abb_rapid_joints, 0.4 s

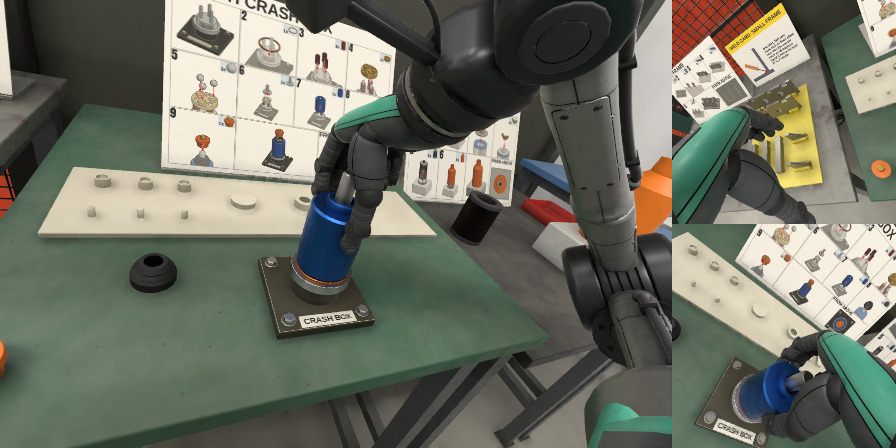R joints 101 74 -33 138 82 -116 72, 435 -271 108, -1 -1 -100, 93 -36 -1, 53, tips 15 12 125, 24 80 126, 6 81 125, -10 42 56, -22 42 51. L joints 149 33 -64 99 92 -115 66, 469 83 285, 0 0 -100, -100 0 0, 96, tips 15 12 123, 21 -106 124, 4 -106 125, -13 -107 122, -28 -104 102. Torso joints 58. Base. Head -42 14. Camera 255 -62 266, 56 -65 -51, -61 -74 27
T_ROB_R: MoveAbsJ [100.8,74.0,-33.3,138.1,81.7,-116.3,72.2], vmax, fine, tool0;
T_ROB_R: g_MoveTo 53.3;
T_ROB_R: Set_thumb [14.6,12.1,124.5];
T_ROB_R: Set_index [24.5,80.2,125.5];
T_ROB_R: Set_middle [6.3,80.7,125.3];
T_ROB_R: Set_ring [-9.9,42.2,56.2];
T_ROB_R: Set_little [-21.8,41.6,51.2];
T_ROB_L: MoveAbsJ [148.8,32.9,-63.6,99.0,92.1,-115.1,66.1], vmax, fine, tool0;
T_ROB_L: g_MoveTo 96.0;
T_ROB_L: Set_thumb [15.0,12.0,123.1];
T_ROB_L: Set_index [21.1,-105.7,124.2];
T_ROB_L: Set_middle [4.0,-106.2,125.3];
T_ROB_L: Set_ring [-12.6,-106.9,121.5];
T_ROB_L: Set_little [-28.2,-104.4,102.2];
Set_torso [58.3];
Set_base [0.0,0.0,0.0];
Set_head [-42.0,13.9];

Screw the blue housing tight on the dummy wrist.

T_ROB_R: MoveAbsJ [100.8,74.1,-33.3,138.1,81.6,-116.2,72.2], vmax, fine, tool0;
T_ROB_R: g_MoveTo 61.1;
T_ROB_R: Set_thumb [14.4,8.5,124.6];
T_ROB_R: Set_index [25.1,84.7,125.5];
T_ROB_R: Set_middle [6.3,85.2,125.7];
T_ROB_R: Set_ring [-10.0,42.1,55.9];
T_ROB_R: Set_little [-22.0,41.2,51.7];
Set_base [0.2,0.0,0.0];
